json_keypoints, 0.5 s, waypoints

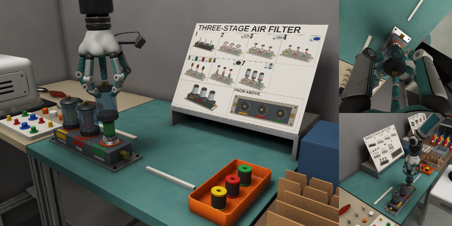R 381 -13 197, 0 0 -100, -94 33 0, 48, tips 0 -32 145, 29 -9 145, 18 25 146, -19 27 146, -31 -12 146. Base. Camera -79 -615 391, 72 61 -33, 64 -77 -3
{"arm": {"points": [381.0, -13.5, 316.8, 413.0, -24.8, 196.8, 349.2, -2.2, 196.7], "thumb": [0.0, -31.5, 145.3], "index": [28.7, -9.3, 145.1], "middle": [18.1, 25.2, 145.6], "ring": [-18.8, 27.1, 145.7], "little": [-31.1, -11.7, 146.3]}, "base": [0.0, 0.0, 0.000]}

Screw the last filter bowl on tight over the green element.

{"arm": {"points": [381.2, -13.8, 267.0, 406.3, -22.7, 147.0, 356.3, -5.0, 147.0], "thumb": [0.0, -18.6, 139.5], "index": [12.3, -4.9, 138.1], "middle": [5.0, 9.3, 136.6], "ring": [-11.1, 5.3, 135.7], "little": [-11.1, 3.3, 135.3]}, "base": [0.1, 0.0, 0.000]}
